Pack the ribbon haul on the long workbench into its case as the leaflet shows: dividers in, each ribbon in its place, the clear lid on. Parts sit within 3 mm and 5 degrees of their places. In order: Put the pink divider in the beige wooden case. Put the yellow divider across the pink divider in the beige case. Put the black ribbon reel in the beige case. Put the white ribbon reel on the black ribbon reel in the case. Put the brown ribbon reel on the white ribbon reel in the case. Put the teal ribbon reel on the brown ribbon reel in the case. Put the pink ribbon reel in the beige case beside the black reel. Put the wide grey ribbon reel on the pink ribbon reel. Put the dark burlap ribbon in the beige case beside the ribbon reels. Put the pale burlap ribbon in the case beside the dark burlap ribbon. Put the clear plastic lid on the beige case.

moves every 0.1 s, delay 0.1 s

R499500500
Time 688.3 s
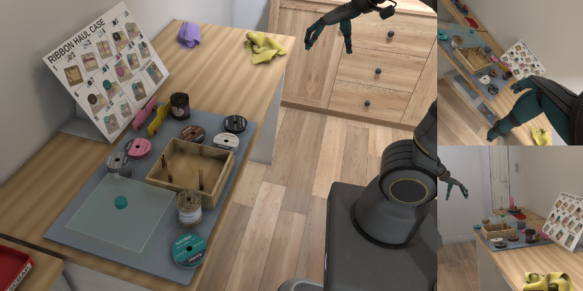C543 R566608458500600500403500525081t513490603i518589604m503589605e604567377

B501496499
B505486496
B511472493
B515460489
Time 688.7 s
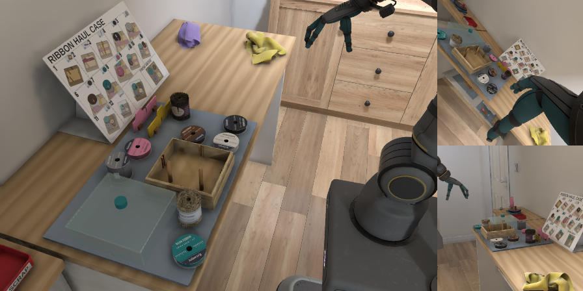C543 R567608461499600501403499525081t513490603i518589604m503589605e604567380

B518451487
B520445486
B520444485
B519448486
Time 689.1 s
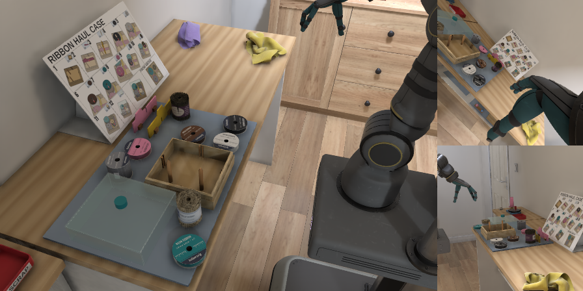C543 R568608487500600500404499529081t513490603i518589604m503589605e602567401

B516455488
R499499499 B513464491
B508477494
hold
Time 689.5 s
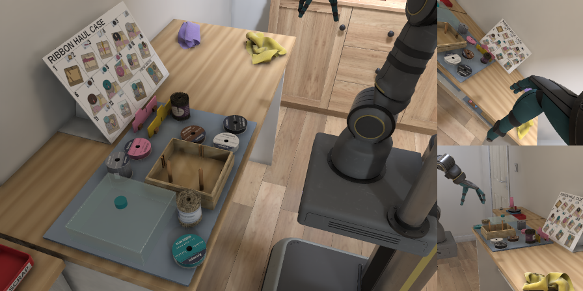C543 R570608507499600500405499532081t513490603i518589604m503589605e601567422

hold
hold
hold
hold
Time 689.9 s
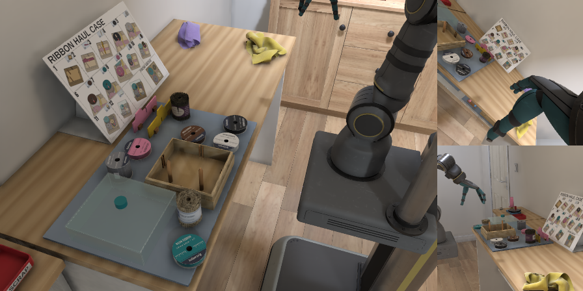C543 R570608508500600500405499532081t513490603i518589604m503589605e601567425

hold
Ri501500500
Rm501500500
Ri502500500m502500500
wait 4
R497500500i500499500
R486502498500500501500t500506501i500491501m500494500
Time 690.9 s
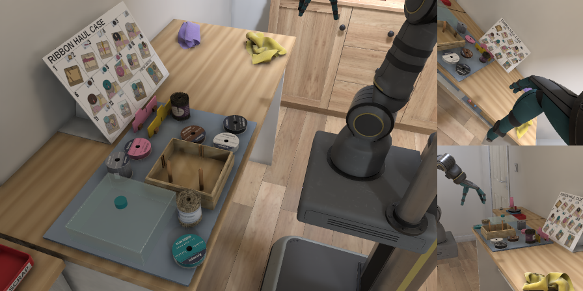C543 R570608508500600500405499532081t513490603i520589604m505589605e601567424

R472503495t500511501i500486501m500488500
R455506491501501502500t500512501i500487500m500488500
R442507489501501503500t500512500i500488500m500488500
R434509487502501504500t500511500i500488500m500488500
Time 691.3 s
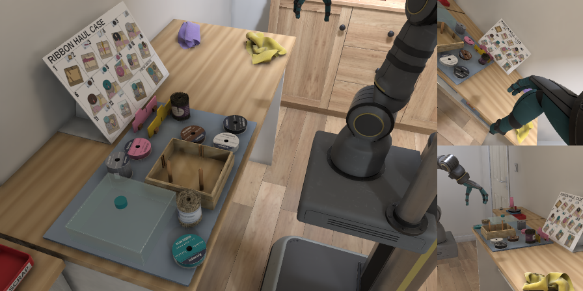C543 R564609507499600501405499533065t513499605i520575605m505579605e601567424

R430509486502501505500t500512500i500488500m500488500
R429509485502500505500t500512500i500489500m500488500
R428509485501500505500t500511500i500495500m500490500
R428510485501500505500t500505500i500496500m500495500
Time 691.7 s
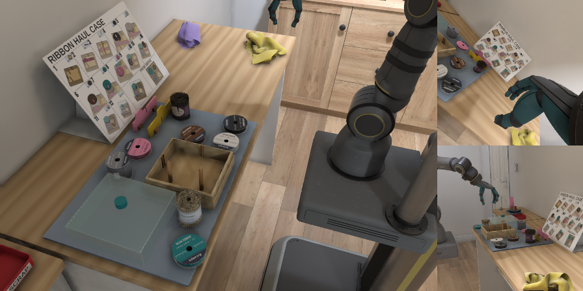C543 R543612503495600503406494534037t513513605i520561605m505564605e600567424

R428510485501501504500t500503500m500497500
R428511485502501504500t500502499m500498499
R428511486502501505500t501510498i500494499m500494499
R428512486502501505500t500502500i500499500m500499500
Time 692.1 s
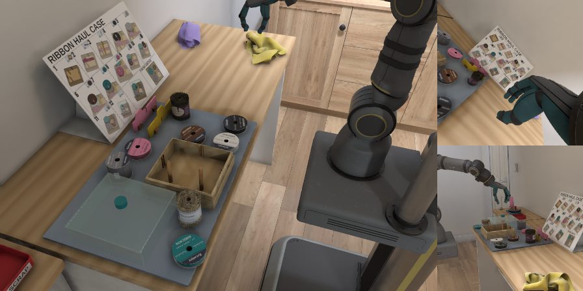C543 R520615499491599504407490534026t513519605i520557605m505558605e594566426

R428512486501501505500t500507499i500497499m500497499
R428512485501501505500t499497501i500503501m500502501
R428513485501501505500
R428513485502501505500
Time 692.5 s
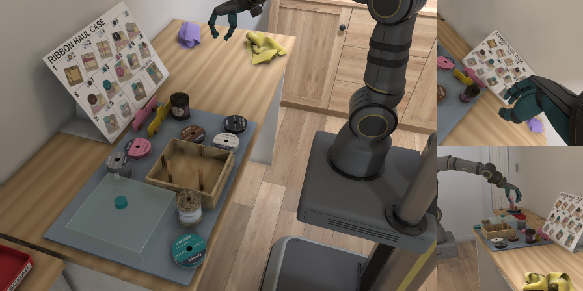C543 R498618494486599505407485535018t513525604i520555605m505555605e582567429

R428514486502501505500t500498500i500501500m500501500
R429514486502501505500
R429515486502500505500
R429515486502500505500
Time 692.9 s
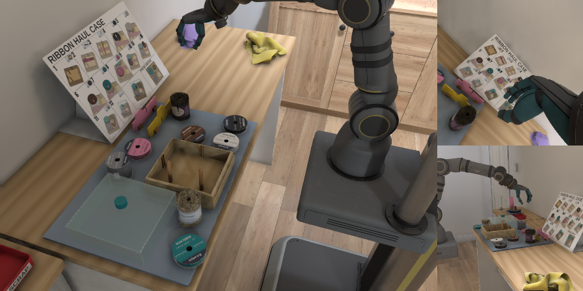C543 R475622490482598507409481536024t512521604i520557606m505557605e568570431

R429516486502500505500
R432516487502501505500
R436515487
R447513489501501504500
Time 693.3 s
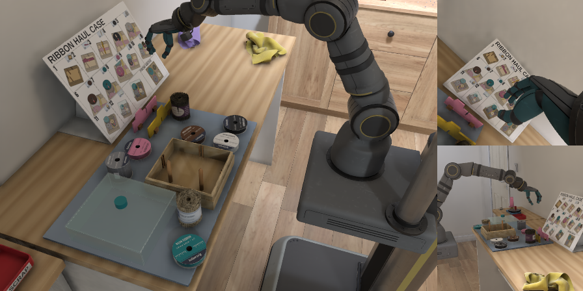C543 R453627486478597509410476536024t512521604i520557606m505558605e553577432

R459510492
R474506495
hold
hold
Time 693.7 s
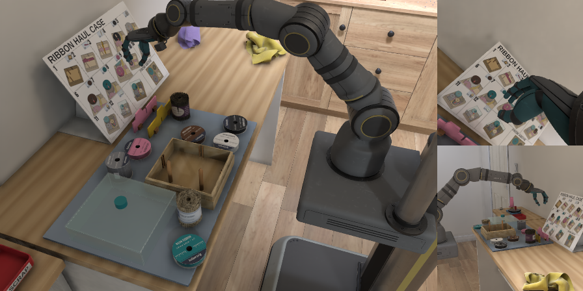C543 R439631483475596510411473536024t512521604i520557606m505558605e543586433

hold
hold
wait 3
R501499502
hold
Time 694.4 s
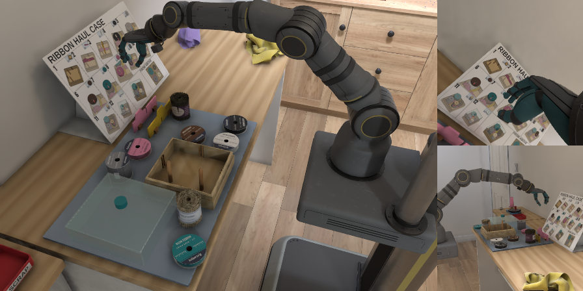C543 R437631483474596510411472536024t512521604i520557606m505558605e542587433

hold
hold
hold
R500501501
R500506501e499507498
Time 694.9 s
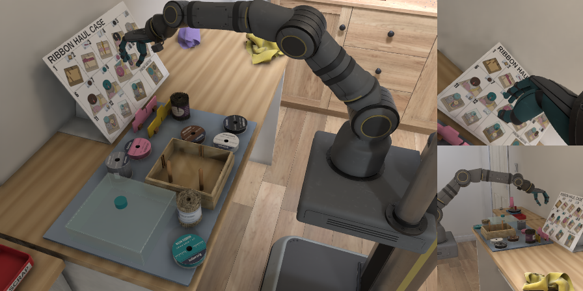C543 R438631483474596510411472536024t512521604i520557606m505558605e542587433

R500514501e499515498
R500523500e499522498
R500530501e500526499
R500532501e500527500
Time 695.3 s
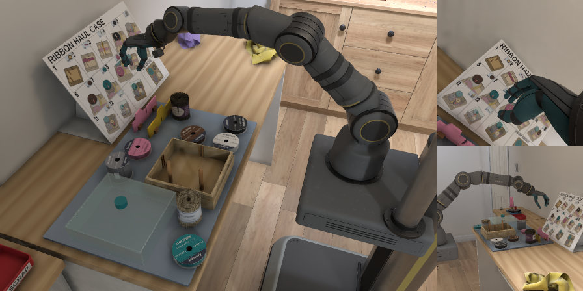C543 R437636483474596510411472536024t512521604i520557606m505558605e541590433

R500531501e500527500
R500527501e501526500
R501525500e501526500
R501526500e501527500
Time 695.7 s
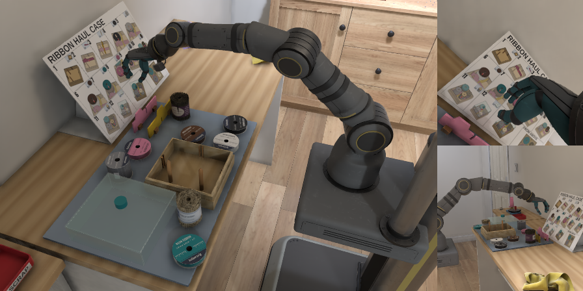C543 R437645483474596510411472536024t512521604i520557606m505558605e541599433

R501527500e501528500
R500529500e500529500
R500527501e500529500
R500528501e500529500
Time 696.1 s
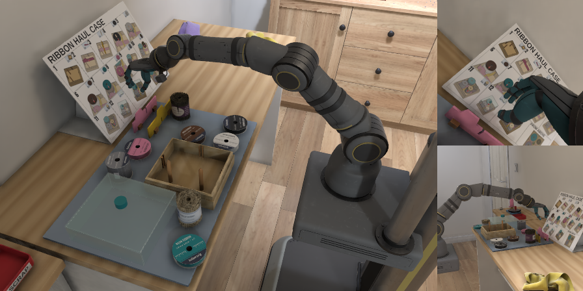C543 R438654483474596510411472536024t512521604i520557606m505558605e541607433

R500528501e500529500
R500526500e500528499
R500520500e501527499
R500512500
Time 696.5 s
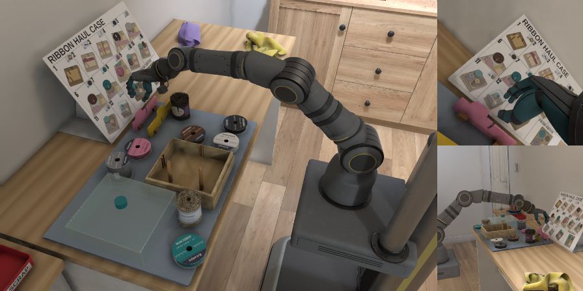C543 R437663483474596510411472536024t512521604i520557606m505558605e541616433

hold
hold
hold
hold
R502506501499500497500
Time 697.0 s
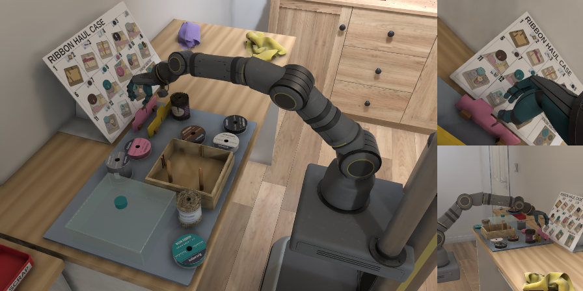C543 R437664483474596510411472536024t512521604i520557606m505558605e541621433

R504511501498500494500
R504519501497500491500
R504524500497500491500
R502529500497500491500
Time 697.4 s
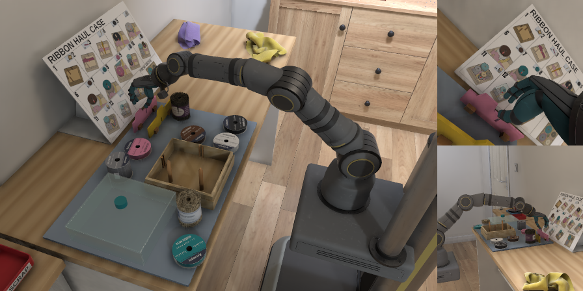C543 R438668483480598508409479537024t512521604i520557606m505558605e540622433

R501531501497500492500
R500529501498500494500
R500524501498500496500t500503500i500496500m500497500
R500516500499500498500t500505500i500494500m500495500
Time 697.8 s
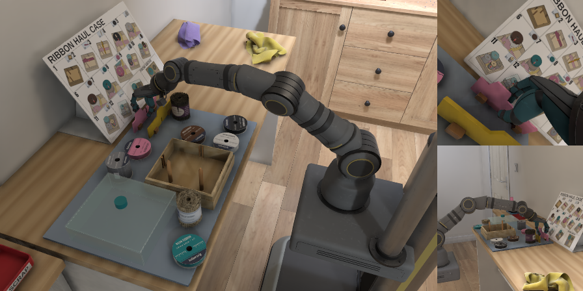C543 R439678483488599505408487537024t512521604i520557606m505558605e537626434

R500509500i500494500m500495500
Rt500504500i500493500m500495500
R500502500t500504500i500494500m500495500
Rt500504500i500493499m500495500
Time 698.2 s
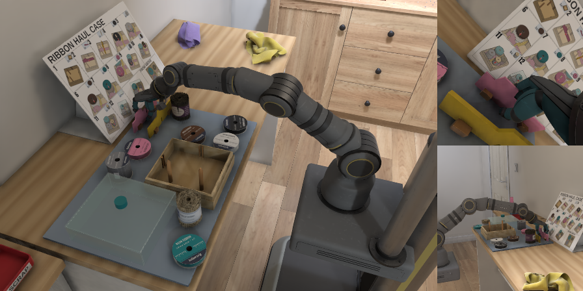C543 R439681483490599504408489537012t513526604i520550606m505551605e536628435

Rt500504500i500493499m500495500
Rt500504500m500494500
Rt500504500i500499500m500494500
Rt501505499i499497499m500498499
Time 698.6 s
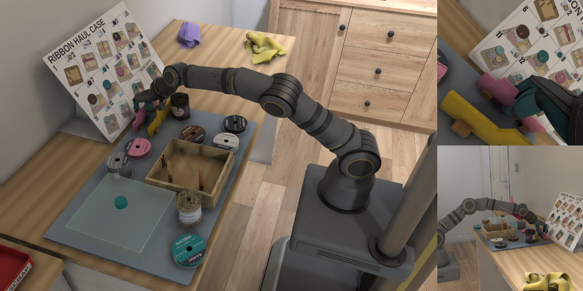C543 R439681483490599504408489537002t513530605i521544606m505545606e536628435

Rt502516493i497491496m499494495
Rt503526487i496486494m499489492
Rt504528485i496485493m499487492
Ri496484492
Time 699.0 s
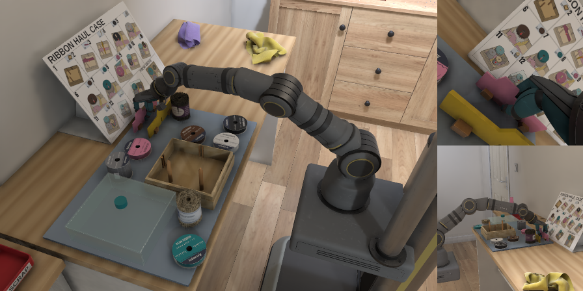C543 R439681483490599504408489537000t512533604i519543605m506544605e536628435

hold
Rm499487492
hold
hold
R501487500
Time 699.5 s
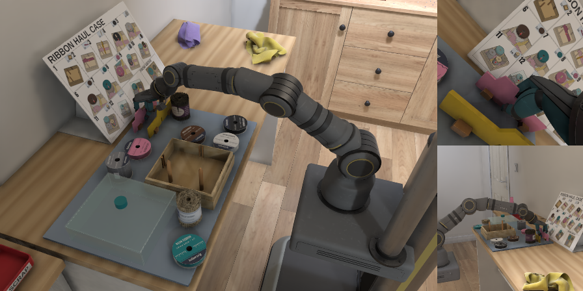C543 R439681483490599504408489537000t513533604i520543605m505544605e536628435

R502474498
R507459489
R514451478
R523450465499500501500
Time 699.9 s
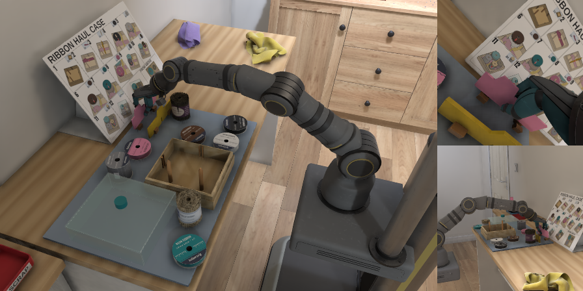C543 R440675482489599504408489537000t513533604i520543605m506544605e537626434

R530454455
R536463446
R539470441498500500500
R541477438498500500500
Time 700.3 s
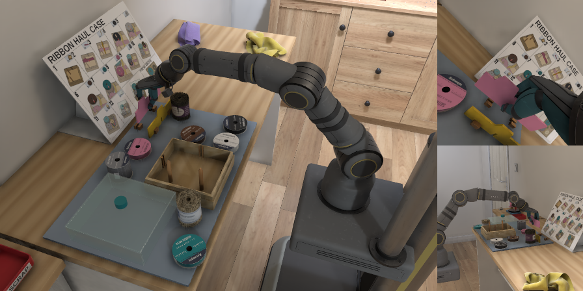C543 R447660470488599504408487537000t513533604i520543605m506544605e548614425

R542483437
R542489436499500500500
R542494436498500500500
R542500436498500501500
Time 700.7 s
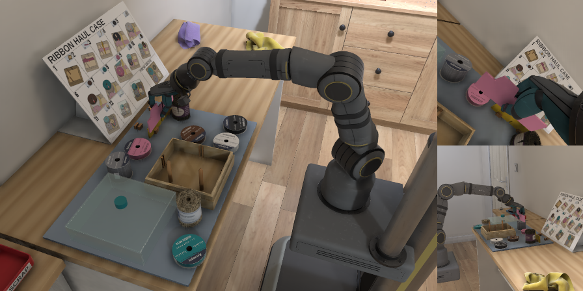C543 R460654450487599503408487538000t513533604i520543605m506544605e565604418

R541507436
R539517440
R534526446499500501500
R526530460
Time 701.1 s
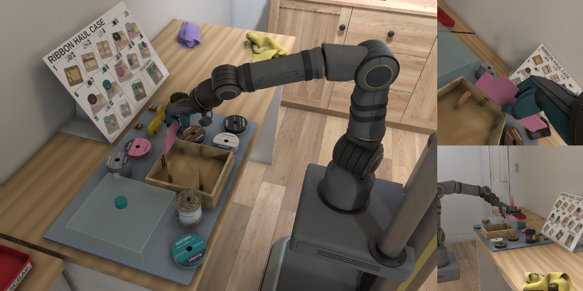C543 R472656430486599501408487538000t513533604i520543605m506544605e581600424

R517530473
R509522486
hold
hold
